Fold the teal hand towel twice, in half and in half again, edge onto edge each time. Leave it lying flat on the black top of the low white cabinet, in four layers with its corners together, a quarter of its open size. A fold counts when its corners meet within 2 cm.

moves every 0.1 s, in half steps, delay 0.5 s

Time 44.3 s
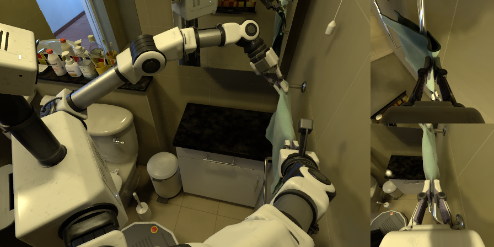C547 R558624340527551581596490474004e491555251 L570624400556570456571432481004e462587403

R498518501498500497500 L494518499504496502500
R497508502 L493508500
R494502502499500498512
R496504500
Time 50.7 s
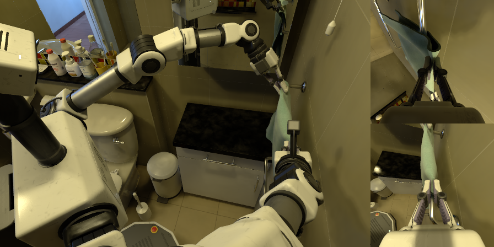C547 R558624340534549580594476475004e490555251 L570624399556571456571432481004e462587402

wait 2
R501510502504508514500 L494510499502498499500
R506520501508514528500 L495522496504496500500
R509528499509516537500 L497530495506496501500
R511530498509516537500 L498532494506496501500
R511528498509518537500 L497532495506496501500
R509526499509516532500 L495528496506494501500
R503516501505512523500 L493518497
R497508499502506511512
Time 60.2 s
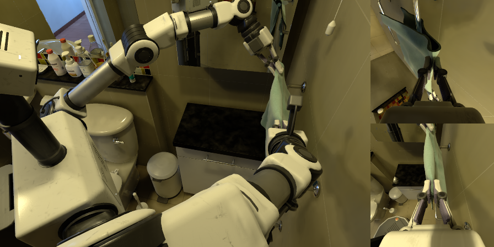C547 R548608348522547585597498476005e479547258 L562607406556571456571432481004e456578406

R444468560495466522500 L437472557507496503500
R447484565497468521500 L439486561508494502500
R448498571496470519500 L442498568512492500500
R448516578496472519500 L445516573513488499500
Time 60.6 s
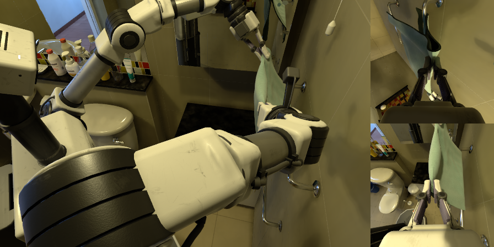C547 R538599357498553585599513494005e476543271 L551598416556572460572433481004e447567407

R451528584495474518500 L447528577513488499500
R456540583496476517500 L450540577516488499500
R460548583498478516500 L456548576516486499500
R466556577500480514500 L462554570516486499500
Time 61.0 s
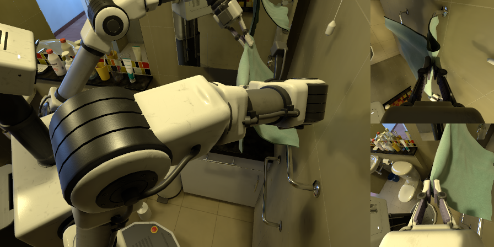C547 R528596369474555579596526513005e476543288 L539595428558574466573435480004e437559411

R471562569500484512500 L467560564516488499500
R476568563502486511500 L475566557516488499500
R481570555504488509500 L480570551515488497500
R485574550504490509500 L483574547513488499500
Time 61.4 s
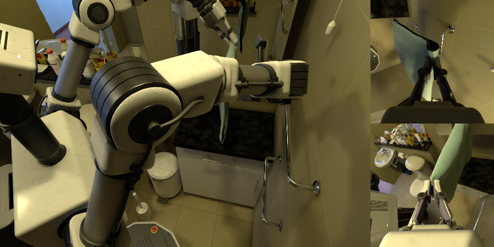C547 R520603386456555571589537527005e479549309 L530602443561576478573435480004e428555415

R488576548504492507500 L485576543514488500500
R488578548504492507500 L485578543514488500500
R489574545504492507500 L487572542514490500500
R492548529 L491546527509492499500
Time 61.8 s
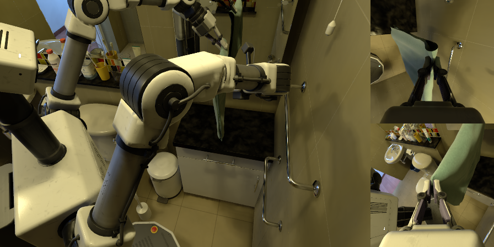C547 R515616399445552565583544535005e483558324 L525615456564576490574436480004e424554421

hold
hold
R497496492 L496494491
hold
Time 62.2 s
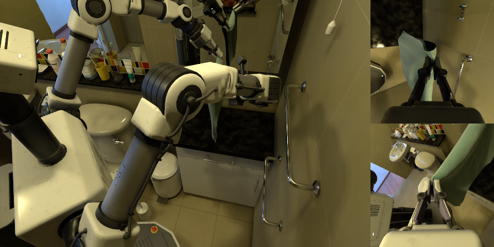C547 R513632409438548562578547541005e488569334 L523630465565576501575437479004e425557426

hold
hold
R502500499 L503500498
R504500495 L506500494
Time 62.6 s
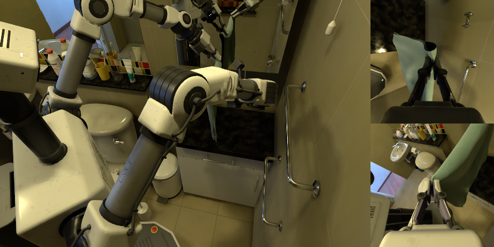C547 R512634410438547562578547542005e488571336 L522633466565576503575437480004e425558427

R505498492 L506500494
R503498493
hold
L498498497
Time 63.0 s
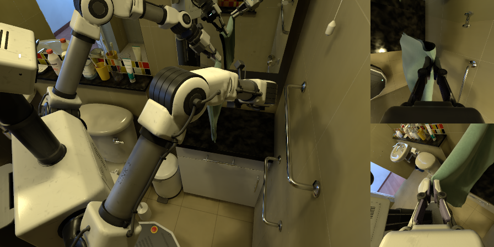C547 R513634411438547562578547542005e489571336 L523633467565576503575437480004e425558427

hold
hold
hold
L498498497501500502500
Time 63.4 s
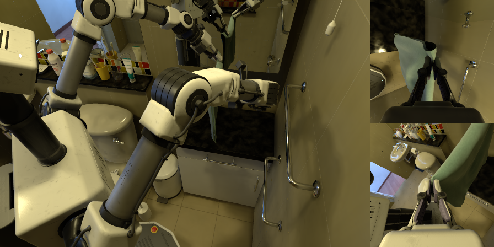C547 R514634410438547563578547542005e490572336 L524633466565576503575437480004e426559427

hold
R498500497 L500500496
R498508497e508518502 L500508496e508516502
R498520497e508530502 L498518497e507528503
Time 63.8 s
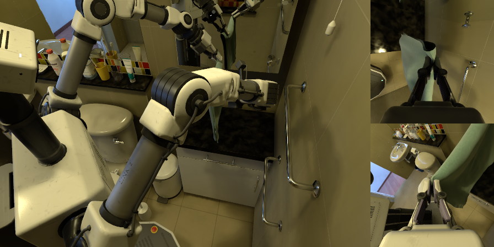C547 R514635410438547563578547542005e490572336 L524634466565576503575437480004e426558427

R500532496e507542500 L498530497e505540504
R500540496e508550502 L498540497e507548503
R500548496e508554502 L498548497e508554505
R498554497e509558503 L498554497e510556505
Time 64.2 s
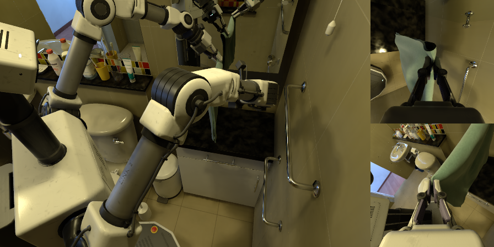C547 R514635410438547563578547542005e490572336 L524634466564577503575438480004e427559427

R498552497e509556503 L500552496e510556505
R498548497e508554502 L500548496e509554503
R498540497e507552500 L498540497e507552503
R498540497e507552500 L498540497e507552503
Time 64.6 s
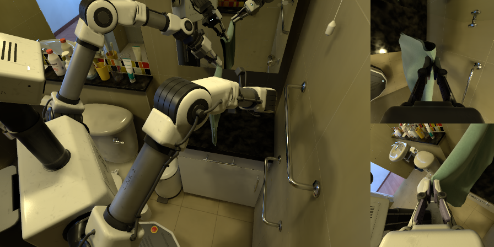C547 R514643410438547563578547542005e490580336 L524642466564577503575438480004e427567427

R498542497e507554500 L498542497e507552503
R498546497e508554502 L498546497e508554505
R500544496e508554502 L498544497e507552503
R500542496e507552500 L498542497e507552503
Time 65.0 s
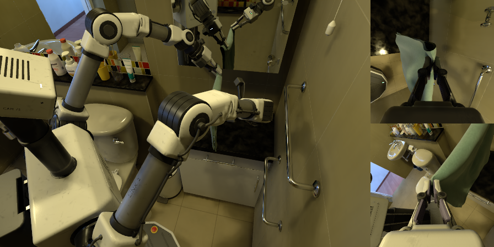C547 R514653410438547563578547542005e490590336 L524652466564577503575438480004e427576427

R498542497e507552500 L500542496e507552503
R498544497e507552503 L500544496e508552505
R498542497e508552502 L498542497e508552505
R500542496e507552500 L498542497e507552503
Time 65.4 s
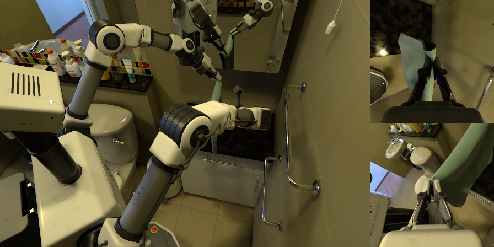C547 R514662410438547563578547542005e490599336 L524661466564577503575438480004e427585427

R498542497e507552500 L498540497e507552503
R498544497e508554502 L498544497e507552503
R498542497e506552501 L499542498e507552503
R498544497e507554500 L499544498e507552503
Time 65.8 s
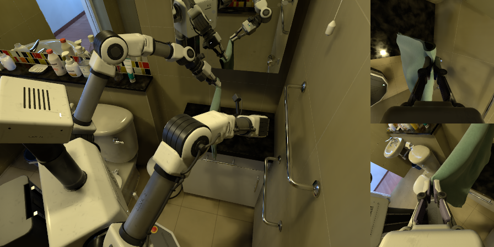C547 R514671410438547563578547542005e490607336 L524670466564577503575438480004e427594427

R498544497e507554500 L500544496e507552503
R498544497e508554502 L500544496e507552503
R500540496e507552500 L498538497e506550501
R501530497e503548498 L498528497e503548501
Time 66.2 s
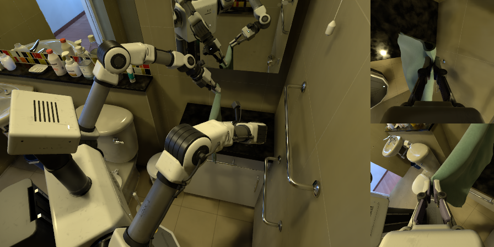C547 R514680410438547563578547542005e490616336 L523679466564577503575438480004e427603427

R498518497e504536500 L498518497e503536501
R498506497
hold
hold
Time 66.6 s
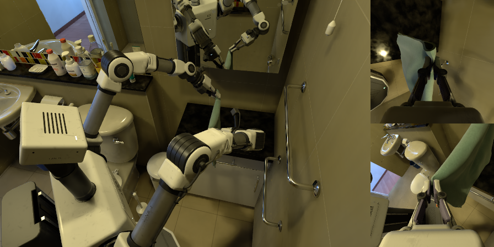C547 R514689410438547563578547542005e490625336 L524688466564577503575438480004e427612427

hold
hold
hold
hold
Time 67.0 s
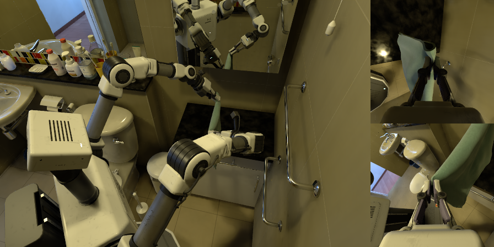C547 R514691410438547563578547542005e490629335 L524690466564577503575438480004e426616427

hold
hold
hold
hold
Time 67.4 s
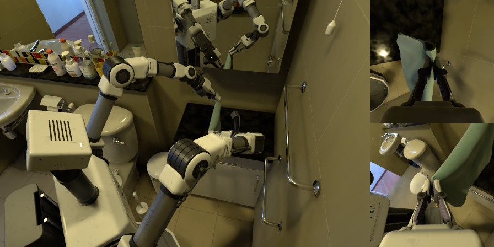C547 R514691410438547563578547542005e490629336 L524690466564577503575438480004e427616427

hold
hold
hold
R503500527503500501500 L505504526509498499500
R509502558504498502500 L513508553518494498500
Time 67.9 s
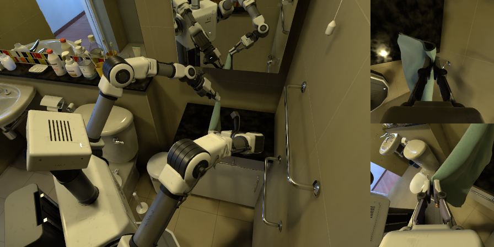C547 R514691410438547563578547542005e490629336 L524690466564577503575438480004e427616427

R510504579507498503500 L519514574523492499500
R511506581507500503500 L520514575523492499500
R510506574509502503500 L516514568523492499500
R508506568511502502500 L511514562523492499500
R506512561510504501500 L509520558523492499500
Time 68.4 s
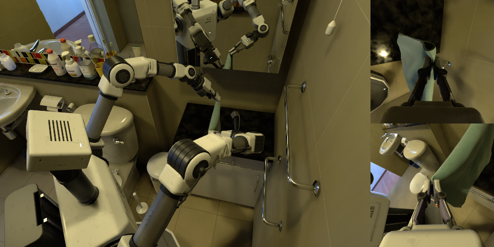C547 R514691413438547563578547542005e491633338 L524691469565576506575438478004e428618429

R507518555512506500500 L512526552522492500500
R517522537509510496500 L518530536516494502500
R528524518508514495500 L528528518510496501500
R541524497506518491500 L538526499
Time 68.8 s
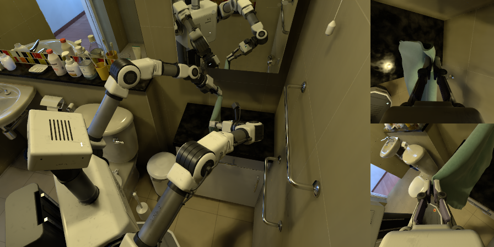C547 R517693429436543564576547545005e496646345 L528694484564574520576441473004e432623433

R547526484505520490500 L545526488502500499500
R553526478504520488500 L549530483499502498500
R554528480501522487500 L550532482498502497500
R554532480500524486500 L549534483498502494500
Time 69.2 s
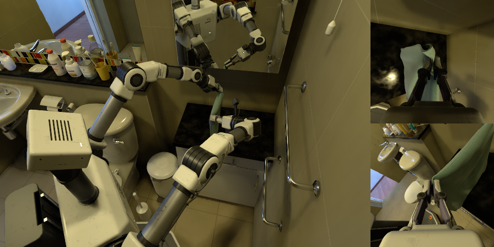C547 R520697439439540569579543544005e498654347 L531700494563571531578444471004e437630436

R554536480499526484500 L549536483497502492500
R554540480498528482500 L546538482497504492500
R554542480498528482500 L544540484496504491500
R554546480497528485500 L540542484496502491500
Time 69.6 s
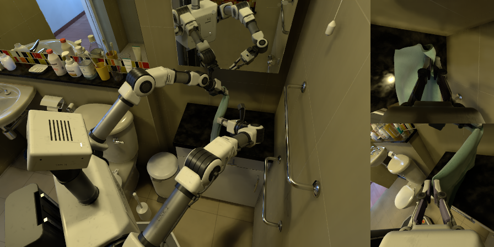C547 R529702437451541577586537535005e500653344 L540706492563571531578444471004e445638435

R552550481498528489500 L536544486497502492500
R549554480497528492500 L534544486497502492500
R547554481497530492500 L532544487497502492500
R546554482496528493500 L529542486500502493500
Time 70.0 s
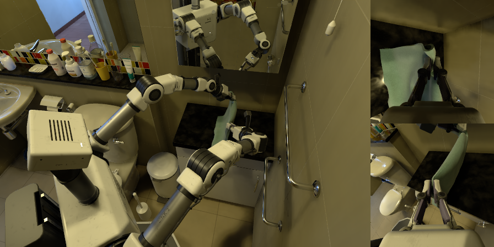C547 R540710434470546584594527519005e502650342 L550714489566569528575440471004e452648434

R544554484497526495500 L525542487500502493500
R541552486498526497500 L520542487
R535548487499524498500 L515542490500500496500
R528546489500522500500 L511540491500500496500
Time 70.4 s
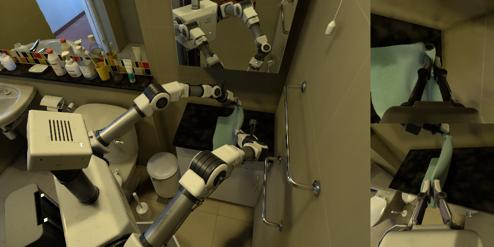C547 R551720431489548587598521501005e504653341 L558723487570567526572436472004e457659434

R525544491499520503500 L506538491
R522544490500520504500 L503538491502500496500
R521540491499518503500 L503536491
R513526491501512502500 L499524491501500497500
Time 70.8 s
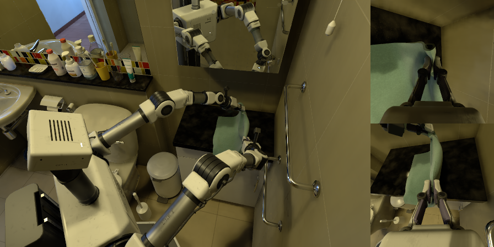C547 R560731428505550587597518484005e506658341 L563732485572565525570434471004e460669434

hold
R498498497 L495498496
hold
hold
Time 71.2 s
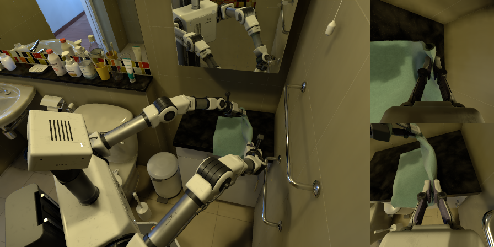C547 R565740426515550585594520472005e508664342 L565740484573564525568433471004e461676433

hold
hold
hold
R495496496 L490494495
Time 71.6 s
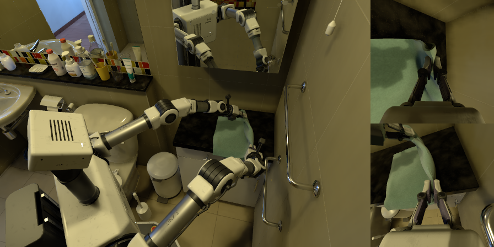C547 R567743426518550585593521468005e509665342 L566742483573563525568432472004e462677433

hold
R495496496 L490494495
hold
hold
L495498496500500500512
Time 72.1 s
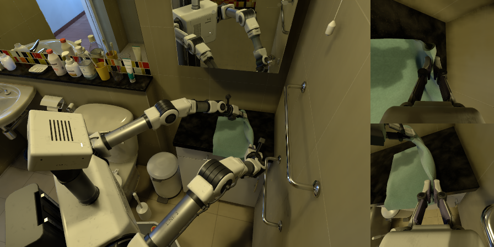C547 R567743426518550585593521468005e509665342 L566742483573563525568432472004e462677433

hold
hold
hold
L495496496499500498517
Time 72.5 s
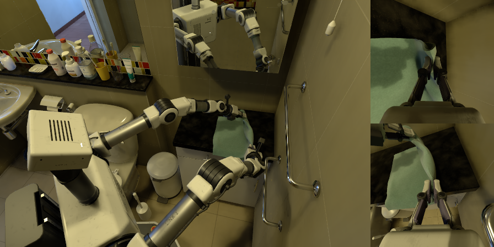C547 R566742426518550585593521468005e508664342 L565742483573563525568432472004e461675433

hold
L493498497
hold
L493498497502500499507
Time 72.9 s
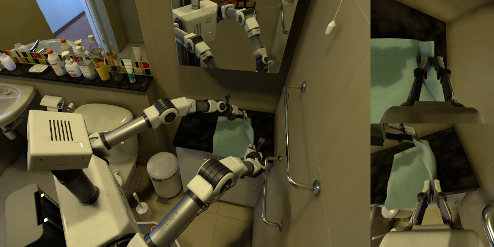C547 R566742426518550585593521468005e508664342 L565742483573563525568433472016e461676433

L486484493499502506500
L472466487495502515505
L460450483492500522500
L454444480494498523504
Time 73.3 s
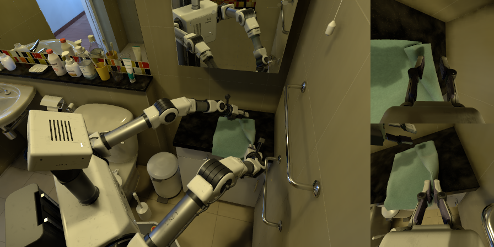C547 R566742426518550585593521468005e508664342 L565742483574563525568432472033e461676433

L446438475494498523500
L439436468496498519505
L434434464496498517500
L435432461495498515500
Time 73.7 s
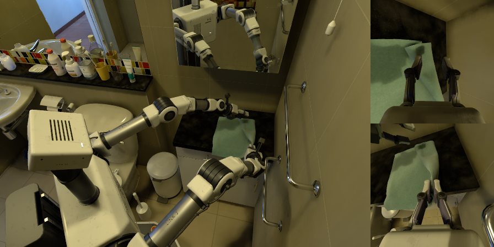C547 R566743426518550585593521468005e508664342 L562738482570567523571435473046e460668433

L450450470496500512500
L473474484
hold
R499500498500502500500
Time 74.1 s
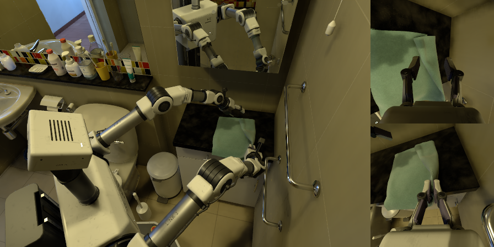C547 R566743426518550585593521468005e508664342 L552727477560577522580444476055e455649429

hold
R496496498
hold
hold
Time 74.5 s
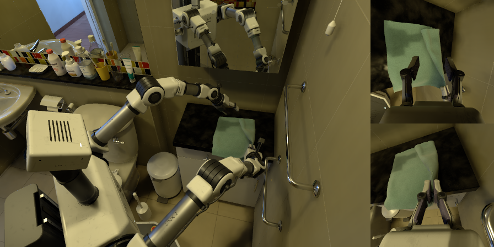C547 R566742426518550585593521468005e508664342 L544718473556580521583449477055e451640427

L502498499
hold
hold
L498498497
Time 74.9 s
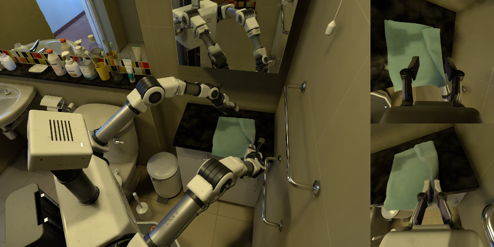C547 R566742426518550585592521468005e508664342 L544719473555581521583449477055e451640427

hold
hold
hold
L498502497502498499500
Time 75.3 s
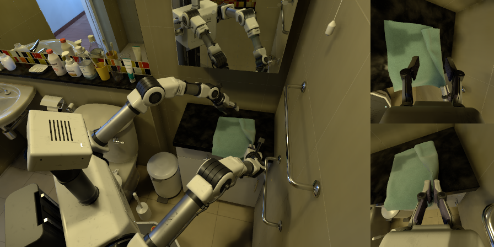C547 R566742426518550585592521468005e508664342 L545719473555581521583449477055e452641427

L498512494501492497500
L496524491500488493500
L495538484500482488500
L490548480499478484500
L485554474500474481500
L479558471499472477500
L469560463497470473500
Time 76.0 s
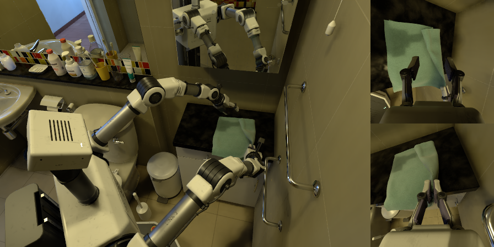C547 R566742426518550585592521468005e508664342 L545720473555580522583448479055e452641426

L457558459496470467500
L445552455494472466500
L438542447492476462500
L433532443491478460500
